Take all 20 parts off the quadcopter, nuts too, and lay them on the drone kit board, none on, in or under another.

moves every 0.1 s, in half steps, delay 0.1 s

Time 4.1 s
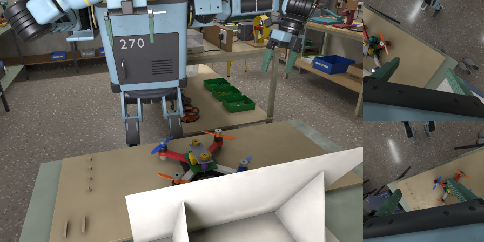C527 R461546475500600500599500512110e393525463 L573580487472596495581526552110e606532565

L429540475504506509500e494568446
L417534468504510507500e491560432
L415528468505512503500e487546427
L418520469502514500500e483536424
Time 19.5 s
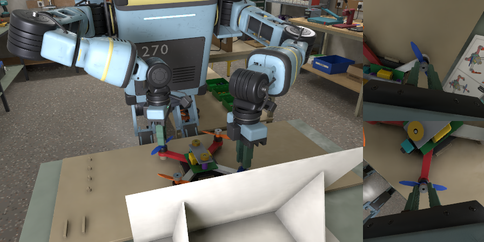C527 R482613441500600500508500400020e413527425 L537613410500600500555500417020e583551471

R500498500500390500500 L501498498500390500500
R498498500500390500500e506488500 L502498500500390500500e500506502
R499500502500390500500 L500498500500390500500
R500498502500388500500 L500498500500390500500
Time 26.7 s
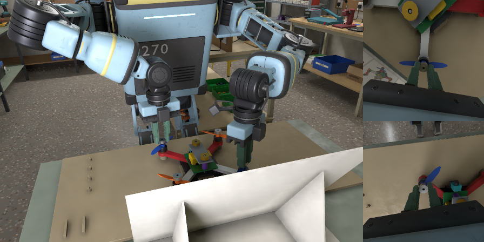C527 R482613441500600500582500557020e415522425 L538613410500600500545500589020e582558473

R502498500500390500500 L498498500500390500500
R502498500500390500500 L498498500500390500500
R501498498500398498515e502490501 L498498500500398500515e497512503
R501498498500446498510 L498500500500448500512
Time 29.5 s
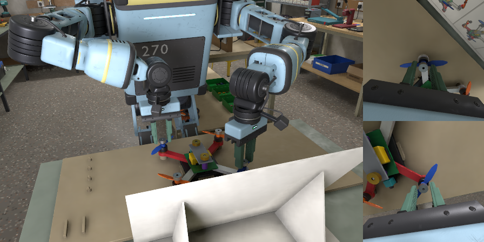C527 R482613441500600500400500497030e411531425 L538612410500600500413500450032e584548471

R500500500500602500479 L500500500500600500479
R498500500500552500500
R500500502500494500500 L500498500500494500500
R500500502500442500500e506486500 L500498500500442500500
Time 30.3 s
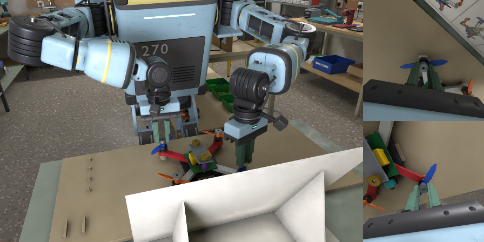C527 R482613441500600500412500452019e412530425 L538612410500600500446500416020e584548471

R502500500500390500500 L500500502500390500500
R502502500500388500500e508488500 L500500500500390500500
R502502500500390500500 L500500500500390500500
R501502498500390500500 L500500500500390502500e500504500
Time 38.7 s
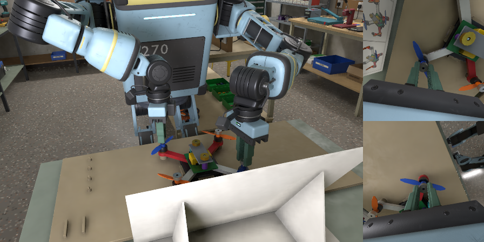C527 R482611441500600500505500600019e416519426 L538611410500600500457500590020e582560473

hold
R500482500500502500500 L500482500
R497466497500508500500 L501466504500510498500
R484468477500538500500 L511468520500544498500
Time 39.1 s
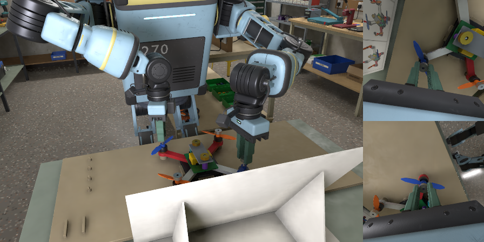C527 R482607441500600500507500600019e415516426 L538607410500600500459501591020e582558473

R469482458500570500500 L524482535502578500500e542482518
R460492442500590500500 L529494542502596501500e550484526
R456500435500600500500 L532500545502602501500e551490530
R452508434500602500500e455502510 L535504549502604500500e550492535
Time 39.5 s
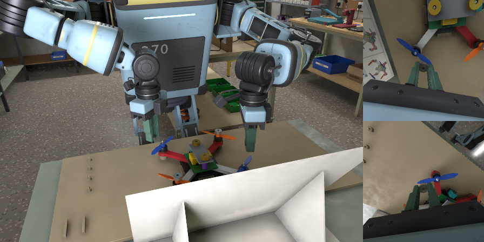C527 R474605429500600500565500576019e404516428 L544605419500600500526500597020e593555479

R454520440500596500500e465508507 L535506549500604500500e549492537
R467550453498574500500 L533508547500604500500e545490538
R484582469498546500500 L529520548502600500500
R494582485500520500500 L524548537502580500500
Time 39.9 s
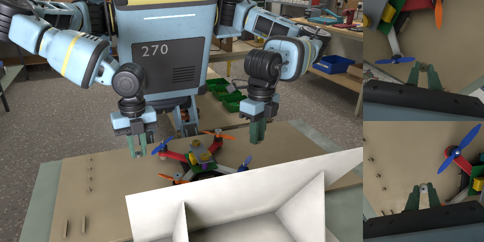C527 R466615419500600500596500529019e401521428 L551607429501600499586500551020e602554487

R497566497500506500500e507548494 L517578525502554500500
R499544502e500540498 L509576512500528500500
R501526504e496530499 L505560505
R500510502 L502542500
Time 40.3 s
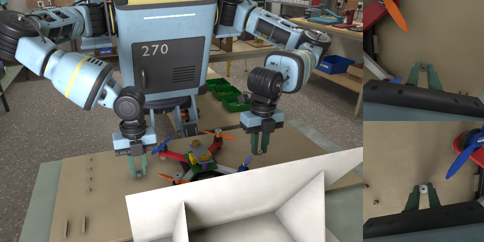C527 R466626418500600500596500526019e401530427 L553622433501600500596500527020e604560491

R500504500 L500526500500500500500
L501510498
L500504500
hold
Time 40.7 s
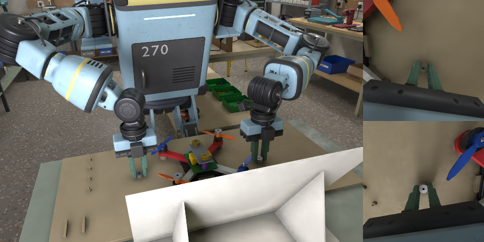C527 R466626418500600500596500526019e401531427 L554626433501600500596500527020e603561491

hold
R500500500500500500514 L500500500500500500515
R500500500500500500512 L500500500500500500512
hold
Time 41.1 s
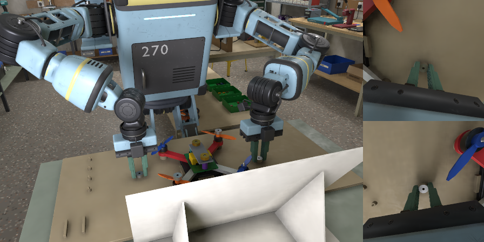C527 R466626418500600500596500527031e401531427 L553626433501600500596500527032e603561491

R500500500
R500498500 L500498498
R500482500 L500486498
R500460502 L499466496
R503430503500502500500 L497432495500502500500
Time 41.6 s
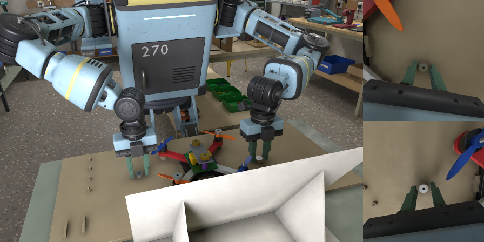C527 R466624418500600500596500527031e400528427 L553624433501600500596500527032e603560491

R511412512500510500503 L493408487500510500503e501454481
R526424539500536500500 L475418461500538500500
R542450566500564500496 L456448435502564500496
R549478576502576500500e545484490 L447478423502576500500
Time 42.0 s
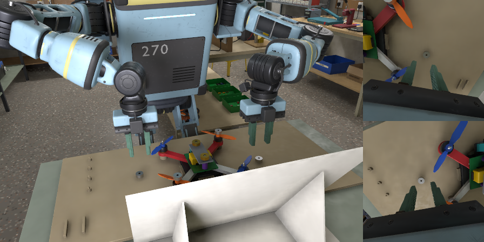C527 R470607425500600499600500507032e401520428 L549607427500600499600500507035e599552482

R551494578502578500500e559488489 L445494423500578500500
R543500563500566500500 L455502437500566500500
R534500543500548500500 L467500453498548500500
R518500522502526500500 L481500474498526500500
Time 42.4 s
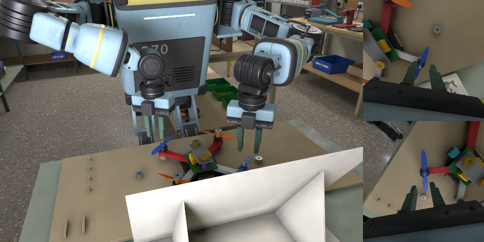C527 R480606439500600499590500457030e412519426 L539605411500600501590500456031e585549472

R506500507500510500500 L493500489500510500500
hold
hold
R502510500 L500512502
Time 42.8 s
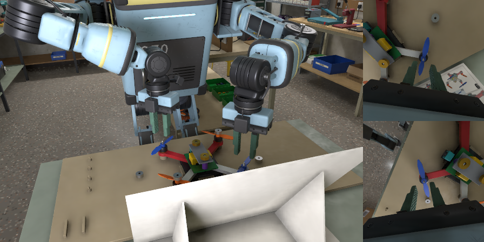C527 R481606441500600499586500450030e413519426 L537605409500600500586500449031e584549471

R502522501502500500500 L500524502
R500536502 L500538502
R500542500 L500544502498498500500
R500536500 L500538502
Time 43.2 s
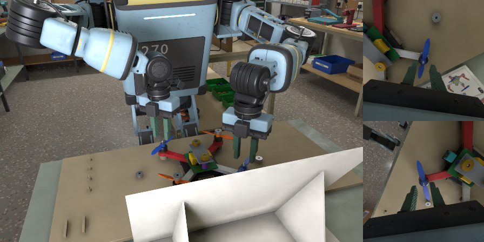C527 R482611441500600500586500450030e414524425 L538611409500600500586500450031e583553472

R500522500 L502522500
R500510500 L500510500
hold
R500500500
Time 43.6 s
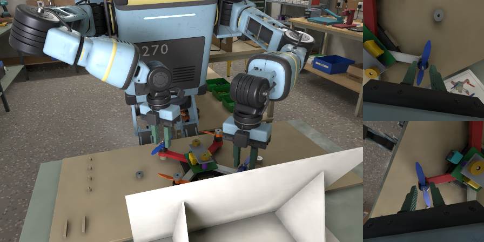C527 R482616441500600500586500450030e415526425 L538616410500600500587500450031e583555472

R500500500500500500476 L500500500500500500476
hold
hold
hold
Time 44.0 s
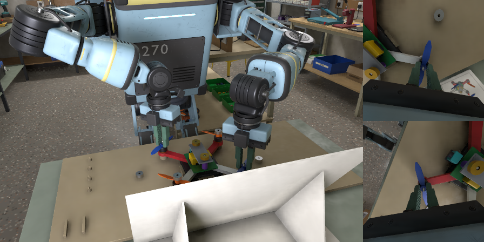C527 R482616441500600500586500450014e415526425 L538616410500600500587500450014e583555472

R500498500 L500496500
R500486500 L500484498
R500470500 L500472498
R500462500e495470503 L500462498e505476495
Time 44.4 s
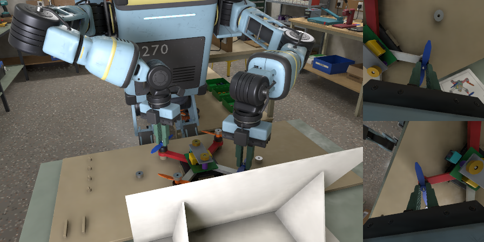C527 R482612441500600500586500450013e414524425 L538613409500600500587500450014e583553472

R502464500 L500462500
R502476500 L500476502
hold
L500500500
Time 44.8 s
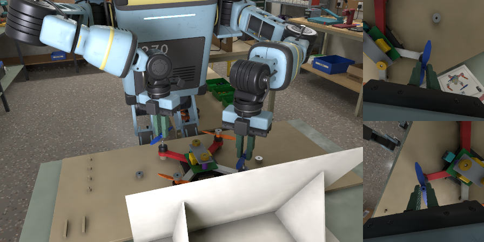C527 R482607441500600500586500450013e414520426 L538608410500600500587500450014e584550471

R500500498
R496500499 L502500500500502500500
R483500504500510500500 L515502496500512500500
R461502510500524500500 L537502491500524500500
R430504516500544500500 L566502485500542500500
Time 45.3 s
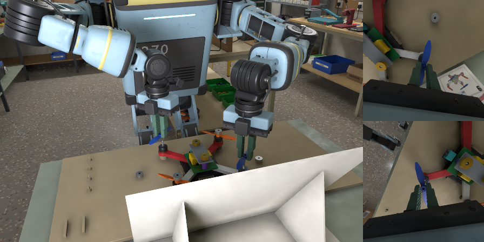C527 R479607442500600500584500445013e409520426 L540608409500600500583500445014e586550472

R403506523500560500500 L592502479500560500500
R389508526500568500500e387506535 L605502475500568500500
R389512526500568500500e388510545 L607508473500570500500
R410534519500558502500e408542542 L592536479500558498500
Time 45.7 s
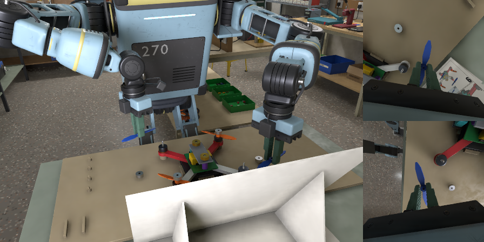C527 R458609446501600500551500414013e386522434 L560608404499600500551500414014e591548475

R437562512500542502500e436566531 L569566486500542498500
R466574505500522502500e471566516 L539574492498522499500
R489570499e493562506 L514568498498508500500
R501550498 L502546500
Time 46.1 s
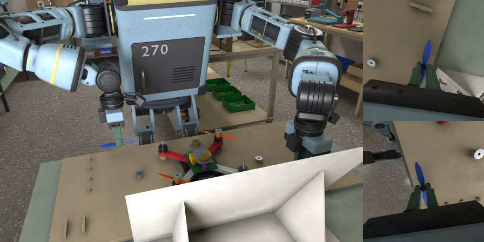C527 R446622448499600501527501404013e377536438 L573621402500600500527500404014e590553476

R500530500 L500528502
R500512498 L500510500
hold
hold
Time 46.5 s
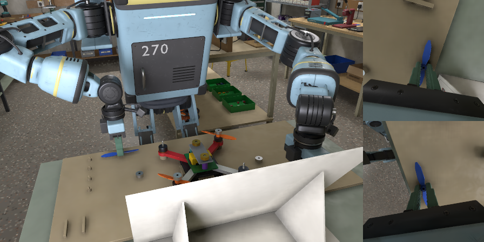C527 R446627448500600500527500404013e378538438 L573627402500600499527499404014e589555476

R500506500500500500500
hold
R500500500
hold
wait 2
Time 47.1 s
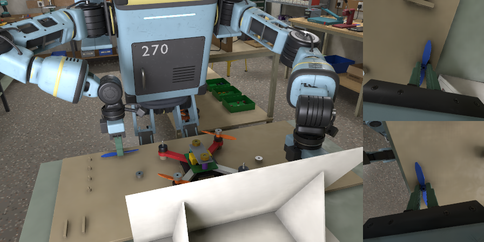C527 R446627448500600500527500404013e378538438 L573627402500600499527500404014e589555476

R500500500500500500515 L501500504500500500514
R500498500 L501498506
R500484502 L499484502
R500464502 L496462499
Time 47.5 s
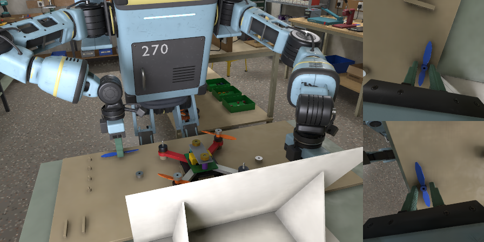C527 R446625448500600500527500404028e377538438 L573625403500600500527500404028e590555477

R502432500500502500500 L494424501500506500500
R505410495500512500504 L488402511502516500505
R520418480500542500500e501454498 L472418534502550500500
R536444462500576500500e527468483 L453454558500586500500e539476525
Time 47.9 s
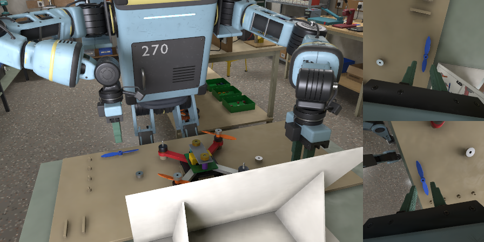C527 R448609447500600500513500401032e375529439 L570607406500600500509500400033e595547478

R547470449500594500500e539488475 L442482571500604500500e536486528
R550488444500600500500e545498474 L436492574502610500500e526494522
R549498442500604500500e549502473 L433500575502612500500e517498516
R552498443500604500500e549506475 L434500571502610501500e511498512
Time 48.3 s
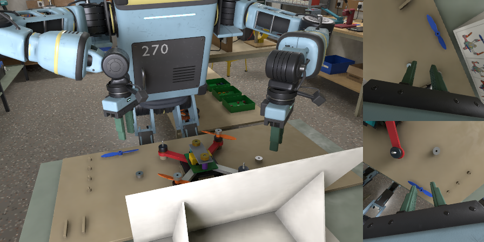C527 R459605435500600500442500419032e385528433 L556605421500600499434500425033e602545484

R552498445500602500500e550506477 L432498571502612501500e505498505
R550498446500602500500e548504479 L430500572502612500500e500498498
R550496446500604500500e549504481 L430496572500610500500e497496495
R550496444498604500500e549504483 L432492573500610502500e494494491
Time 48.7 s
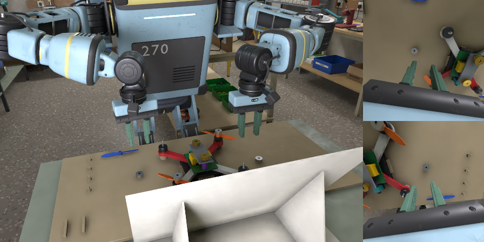C527 R470604423500600501401500484032e396529429 L541604437501600500400501500033e602544484

R550498444498602500500e552504485 L436494572502610501500e489496488
R552498443498604499500e552504487 L439496569502608500500e483496484
R552498445500604498500e555504488 L452498554500584500500
R552496445500602500500 L466500538502558501500
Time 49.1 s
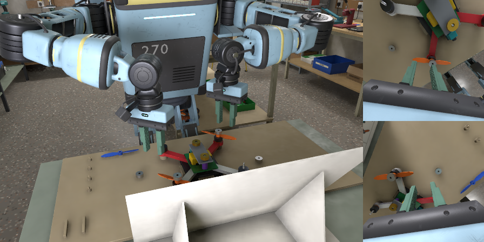C527 R481604411500600500419500559032e408530426 L528603451501600500428501569033e599544481

R552496445500602500500 L482500519502530501500
R551498448498600500500
R540500457498582500500 L500500500500500500500
R527498470500558500500
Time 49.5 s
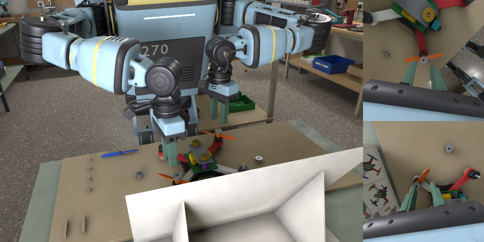C527 R492603400500600500477500597032e421531424 L526603454500600500438500578033e598544480

R513500486500532498500
R503500497
hold
hold
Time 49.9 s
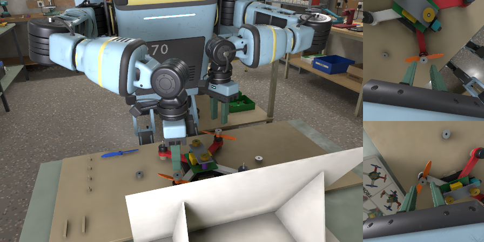C527 R494603398501600500492500600032e423532424 L526603454500600500438500578033e598544480

R500510498 L498512499
R499522496 L498524499500502500500
R501536496500500502500 L498538500500506500500
R501542498 L500542500500508500500
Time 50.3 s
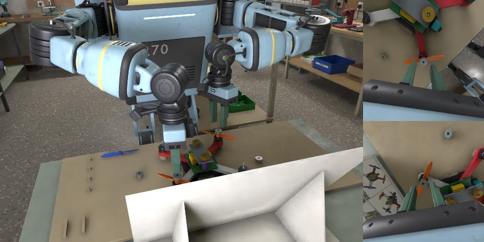C527 R494607397500600500491500600032e424534424 L525608453500600500440500580033e597546480

R500536500 L500534500
R498524500500498500477 L500522500500500500477
R500510500500488500500 L498510500500488500500
R502504500500472500500 L500502498498472500500
